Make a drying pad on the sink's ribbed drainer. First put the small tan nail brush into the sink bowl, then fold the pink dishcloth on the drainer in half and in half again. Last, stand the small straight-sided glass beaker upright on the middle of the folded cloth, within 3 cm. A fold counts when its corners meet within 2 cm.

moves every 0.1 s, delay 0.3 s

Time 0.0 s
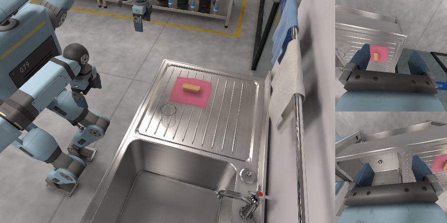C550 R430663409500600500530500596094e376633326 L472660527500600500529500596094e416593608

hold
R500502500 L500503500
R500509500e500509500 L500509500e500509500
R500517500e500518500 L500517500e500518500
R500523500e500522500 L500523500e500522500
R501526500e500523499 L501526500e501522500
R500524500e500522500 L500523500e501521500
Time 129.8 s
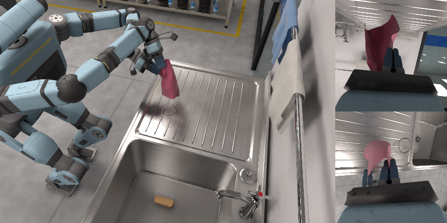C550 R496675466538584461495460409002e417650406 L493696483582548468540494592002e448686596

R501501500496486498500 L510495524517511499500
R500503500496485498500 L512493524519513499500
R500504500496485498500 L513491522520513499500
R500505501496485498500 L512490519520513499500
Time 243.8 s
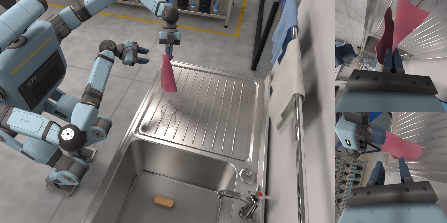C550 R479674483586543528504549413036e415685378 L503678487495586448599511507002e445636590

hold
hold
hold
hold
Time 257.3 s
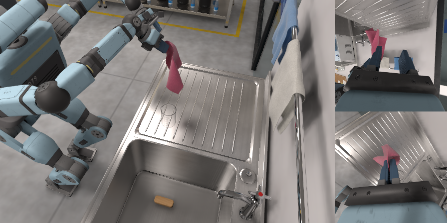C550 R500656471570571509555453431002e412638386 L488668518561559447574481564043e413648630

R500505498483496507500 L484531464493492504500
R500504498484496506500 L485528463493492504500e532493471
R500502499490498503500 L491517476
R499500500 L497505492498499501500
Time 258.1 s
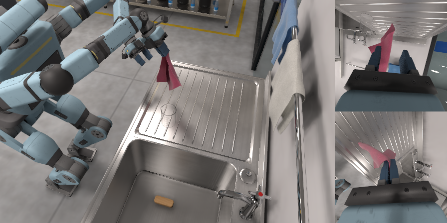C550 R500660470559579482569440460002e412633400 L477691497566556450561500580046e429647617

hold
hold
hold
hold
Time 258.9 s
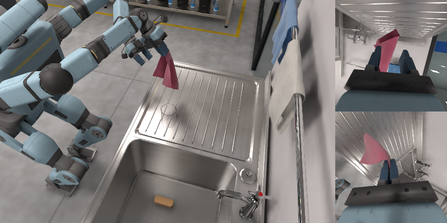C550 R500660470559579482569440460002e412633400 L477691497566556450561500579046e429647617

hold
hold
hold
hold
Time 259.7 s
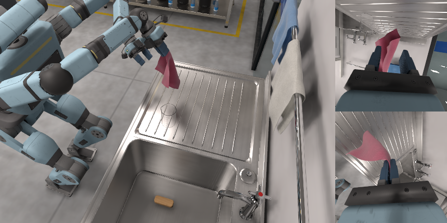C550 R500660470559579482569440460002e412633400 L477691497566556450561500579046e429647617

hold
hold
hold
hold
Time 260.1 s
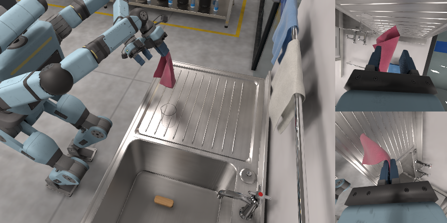C550 R500660470559579482569440460002e412633400 L477691497566556450561500579046e429647617

hold
hold
hold
hold
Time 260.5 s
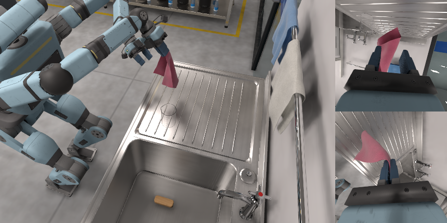C550 R500660470559579482569440460002e412633400 L477691497566556450561500579046e429647617

hold
hold
hold
hold
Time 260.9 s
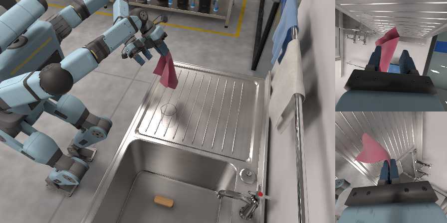C550 R500660470559579482569440460002e412633400 L477691497566556450561500579046e429647617

hold
hold
hold
hold
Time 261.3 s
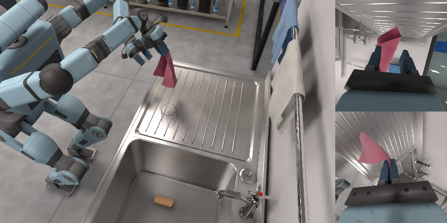C550 R500660470559579482569440460002e412633400 L477691497566556450561500579046e429647617

hold
hold
hold
hold
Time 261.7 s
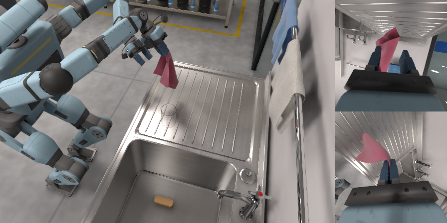C550 R500660470559579482569440460002e412633400 L477691497566556450561500579046e429647617

hold
hold
hold
hold
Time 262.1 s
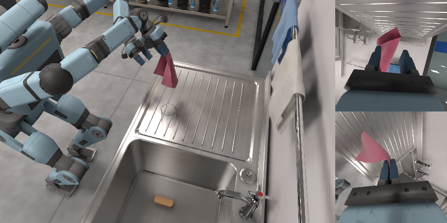C550 R500660470559579482569440460002e412633400 L477691497566556450561500579046e429647617

hold
hold
hold
hold
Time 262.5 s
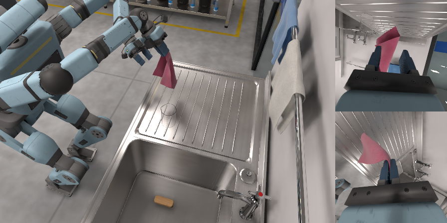C550 R500660470559579482569440460002e412633400 L477691497566556450561500579046e429647617

hold
hold
hold
hold
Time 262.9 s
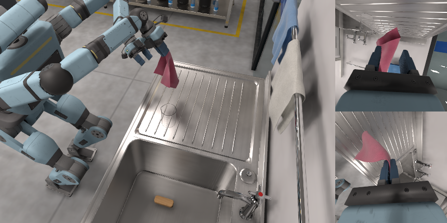C550 R500660470559579482569440460002e412633400 L477691497566556450561500579046e429647617

hold
hold
hold
hold
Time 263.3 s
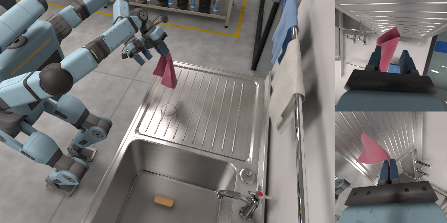C550 R500660470559579482569440460002e412633400 L477691497566556450561500579046e429647617

hold
hold
hold
hold
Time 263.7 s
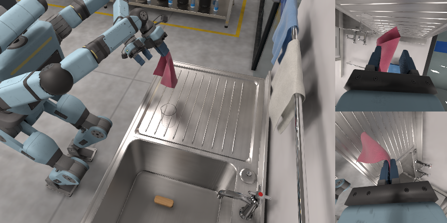C550 R500660470559579482569440460002e412633400 L477691497566556450561500579046e429647617

hold
hold
hold
hold
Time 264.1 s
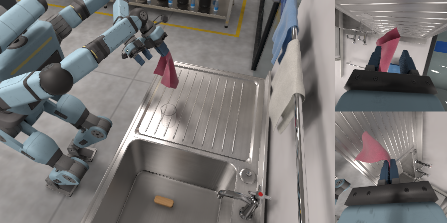C550 R500660470559579482569440460002e412633400 L477691497566556450561500579046e429647617

hold
hold
hold
hold
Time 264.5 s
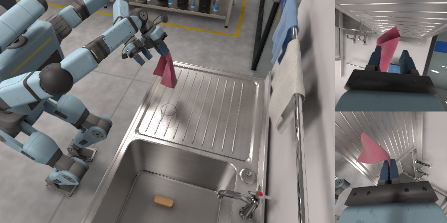C550 R500660470559579482569440460002e412633400 L477691497566556450561500579046e429647617

hold
hold
hold
hold
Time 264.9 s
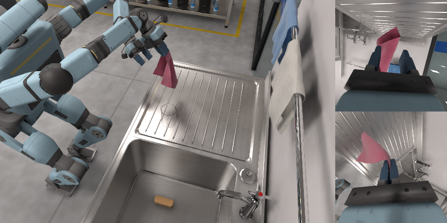C550 R500660470559579482569440460002e412633400 L477691497566556450561500579046e429647617

hold
hold
hold
hold
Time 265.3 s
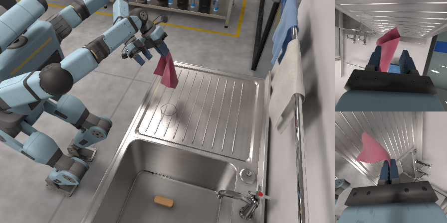C550 R500660470559579482569440460002e412633400 L477691497566556450561500579046e429647617

hold
hold
hold
hold
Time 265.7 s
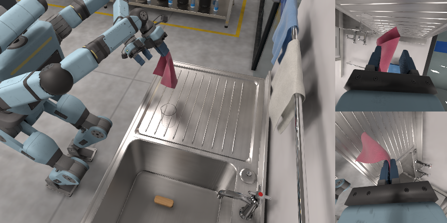C550 R500660470559579482569440460002e412633400 L477691497566556450561500579046e429647617

L500502491499491496500
L500503481498483492500
L500503476497481490500
L500503477496481490503e534495450
L498503479495480490500e533496445
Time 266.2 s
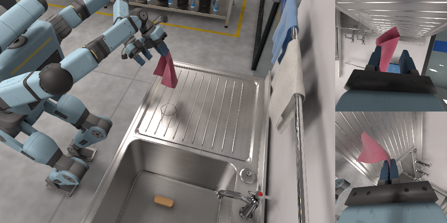C550 R500660470559579482569439460002e412633400 L477691495570554453556499583046e432647614

L498502479496480490500e530498441
L498503480497482490500
L498503482497484491500
L499501490498490495500
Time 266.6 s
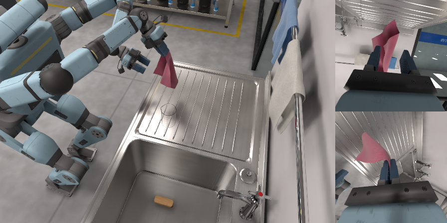C550 R500660470559579482569440460002e412633400 L476693486588540474529498596049e447646593

L499500497
hold
L499500500500500500500
hold
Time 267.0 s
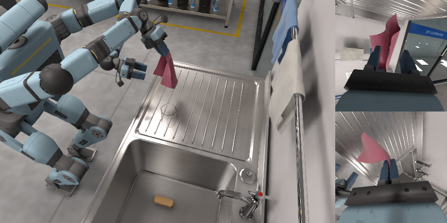C550 R500660470559579482569440460002e412633400 L476694478596528494506500600049e455647572

hold
hold
hold
hold
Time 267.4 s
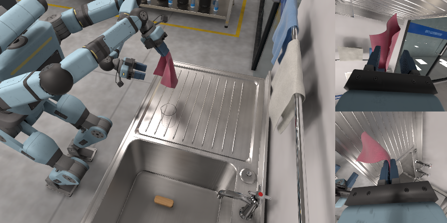C550 R500660470559579482569440460002e412633400 L475694478596528494506500600049e455647572

hold
hold
hold
hold
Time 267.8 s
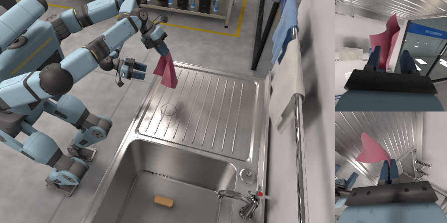C550 R500660470559579482569440460002e412633400 L475694478596528494506500600049e455647572

hold
hold
L513500499500500500494
L526501497500500500488e499499503
L528502497e499498501
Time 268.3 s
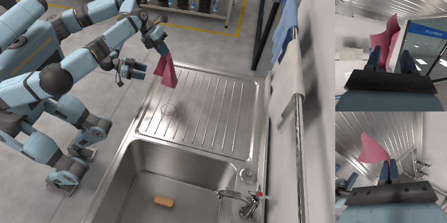C550 R500660470559579482569440460002e412633400 L475694478596528494506500600049e455647572

L526502498500500500487
L523503499
L520504499
L511503499
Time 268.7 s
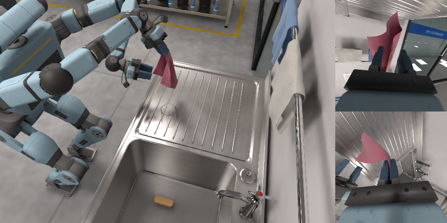C550 R500660470559579482569440460002e412633400 L484694477596528494506500600037e455647573

L503501500
hold
L500500500500500500468
L500500500
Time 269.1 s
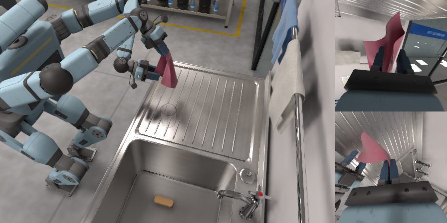C550 R500660470559579482569440460002e412633400 L492695477596528495505500600032e455649573

hold
hold
hold
hold
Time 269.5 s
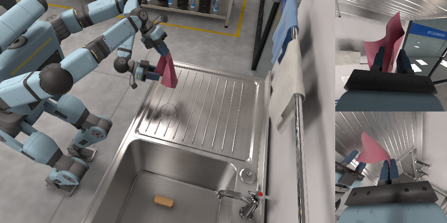C550 R500660470559579482569440460002e412633400 L493696477596528495506500600024e455649573

hold
hold
hold
hold
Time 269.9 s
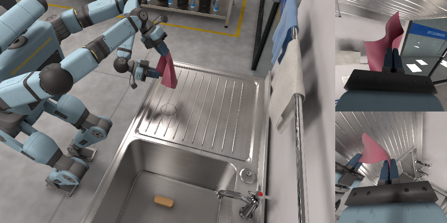C550 R500660470559579482569440460002e412633400 L492695477596528495506500600002e455649573

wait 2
R499506506503504498500 L505499517502506503500e490495526
R498511512507508497500 L510497535503511506500e479494552
R498512517508509496500 L511496544503513508500e471496563
R499512518508509496500 L511496543504513508500e468500560
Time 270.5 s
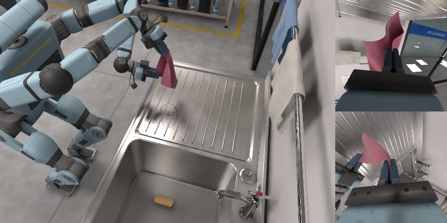C550 R500660470559579482569440460002e412633400 L492695477596528495506500600002e455649573

R499513517508509496500 L512495542504513508500e465504556
R500512518507509496500 L513494543505513507500e462502553
R501512523506504495500 L514493548512514504500
R502512527505498493500 L515492552520515502500e463507541
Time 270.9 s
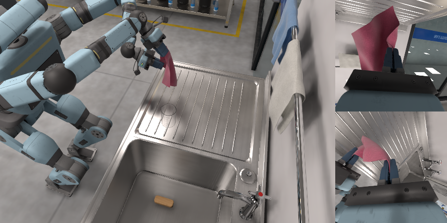C550 R499665477561578483559442445002e413636403 L497694494590538479524496597002e444647598

R502512530504496493500 L516491554523516500500
R503511531504496493500 L516491553524517499500
R503510530504496492500 L514491549524516499500e475509521
R502509526504495492500 L512491541524515500500e483515516
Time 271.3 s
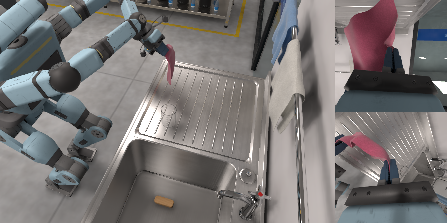C550 R500671487566574487551443436002e415640409 L503691515581550469545482588002e427650620

R501508522503494494500 L510491533520514499500e487514512
R501508518501493495500 L508492527514512498500
R500507517501493495500 L506492524512511498500
R499506516501493495500 L505492521512510498500
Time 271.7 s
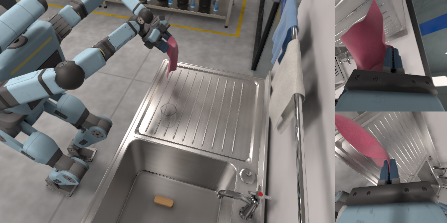C550 R501675500574567496549441436002e416643416 L510687537574561470563454562002e415654630

R499505514501493494500 L504492518512510498500
R499505512501493494500 L502493516512510498500
R499505510501493495500 L501494512512510498500
R499504508500493496500 L500494508511510498500
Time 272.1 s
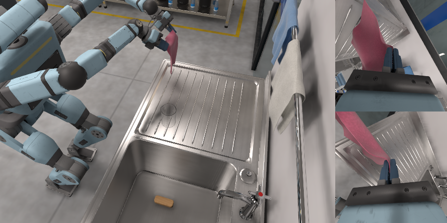C550 R501678508579561505551438440002e416646418 L512683548570565470571442540002e411657634

R499502504500495497500 L500496503507506499500
L499499501502502500500
hold
L500500500
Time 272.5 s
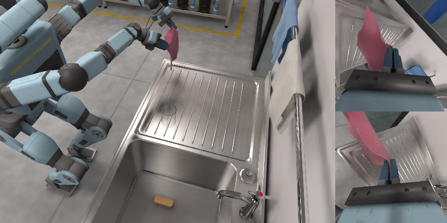C550 R501681513583555514553435445002e417647417 L513680553567568470574435517002e409658635

hold
hold
hold
hold
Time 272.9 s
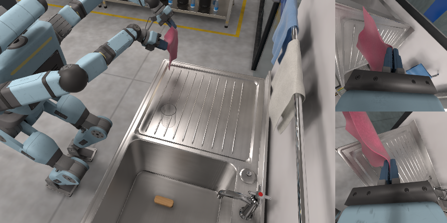C550 R501681513583553516553434446002e417647417 L513680554567568470574434515002e409658635

hold
hold
hold
hold
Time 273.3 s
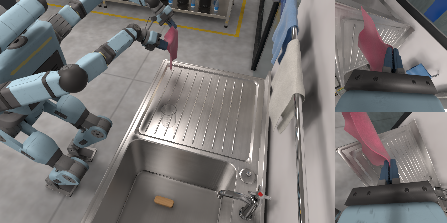C550 R500681513583554516553434446002e417647417 L513680553567568470574434515002e409658635

hold
hold
hold
hold
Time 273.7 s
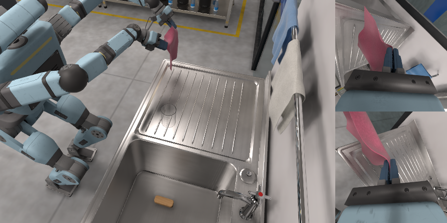C550 R500681513583554516553434446002e417647417 L513680553567568470574434515002e409658635

hold
hold
R499509500 L499509500
R498519500 L498517501501501500500
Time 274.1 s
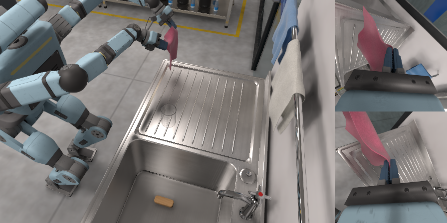C550 R500681513583554516553434446002e417647417 L513680553567568470574434515002e409658635

R498521500 L499519501
R499519500499499500500 L500517501
R499516500 L499514500
R500513500 L500512500501501499500
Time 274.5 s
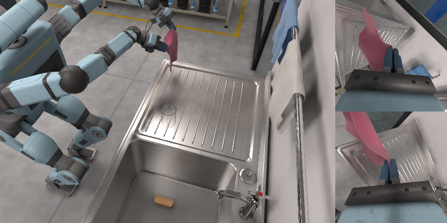C550 R500685513583553516553434446002e417649416 L512684554567569471574434514002e408659635

R505511498 L505510499
R512510496 L511509497500500500500
R518509494 L517508494
R521509493 L521508493
